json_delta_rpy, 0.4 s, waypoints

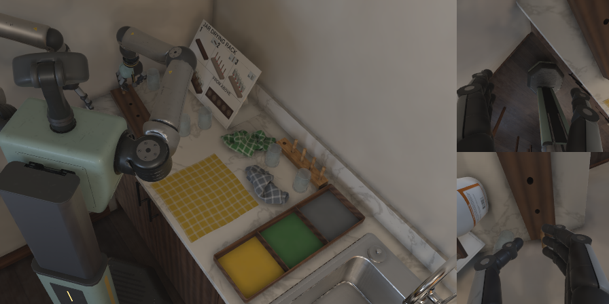R 638 60 1063, 24 15 -96, -55 84 0, 32, tips 0 -26 145, 23 23 147, 0 24 147, -23 23 146. L 432 220 1095, 0 0 -100, 0 -100 0, 126, tips 0 76 145, 23 -74 147, 0 -74 147, -23 -74 147. Base. Camera -668 -554 2320, 64 9 -76, 22 -97 8

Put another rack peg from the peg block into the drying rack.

{"right": {"position": {"x": -93.3, "y": -115.4, "z": 12.1}, "rotation": {"roll": -0.1, "pitch": 0.4, "yaw": -12.1}, "thumb": {"thumb_x": 0.0, "thumb_y": 0.2, "thumb_z": -0.1}, "index": {"index_x": 0.0, "index_y": 0.1, "index_z": -0.1}, "middle": {"middle_x": 0.0, "middle_y": -0.1, "middle_z": 0.0}, "ring": {"ring_x": 0.0, "ring_y": 0.1, "ring_z": -0.1}}, "left": {"position": {"x": 0.2, "y": 1.9, "z": -0.5}}, "base": {"forward": 0.0, "left": 0.1, "turn_left": 0.0}}
